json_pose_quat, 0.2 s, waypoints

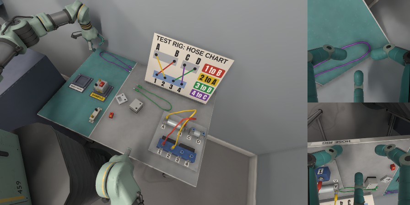R 354 -109 130, 6 22 -97, -10 97 22, 65, tips 0 -40 146, 35 20 147, -36 21 147. L 513 629 91, 7 5 -100, -46 89 1, 44, tips 0 30 132, 26 -15 133, -26 -15 132. Base. Camera 394 -186 765, 31 36 -88, 85 -52 9
{"right": {"position": [0.354, -0.109, 0.130], "rotation": [0.036, -0.045, 0.992, 0.111], "gripper": 0.065, "thumb": [0.000, -0.040, 0.146], "index": [0.035, 0.020, 0.147], "middle": [-0.036, 0.021, 0.147]}, "left": {"position": [0.513, 0.629, 0.091], "rotation": [0.041, -0.236, 0.971, 0.015], "gripper": 0.044, "thumb": [0.000, 0.030, 0.132], "index": [0.026, -0.015, 0.133], "middle": [-0.026, -0.015, 0.132]}, "base": [0.000, 0.000, 0.000]}

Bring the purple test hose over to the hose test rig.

{"right": {"position": [0.354, -0.110, 0.130], "rotation": [0.036, -0.044, 0.992, 0.111], "middle": [-0.035, 0.020, 0.147]}, "left": {"position": [0.513, 0.629, 0.087], "rotation": [0.041, -0.238, 0.970, 0.016], "gripper": 0.041, "thumb": [0.000, 0.026, 0.132], "index": [0.023, -0.013, 0.133], "middle": [-0.024, -0.014, 0.132]}, "base": [0.000, 0.000, -0.001]}
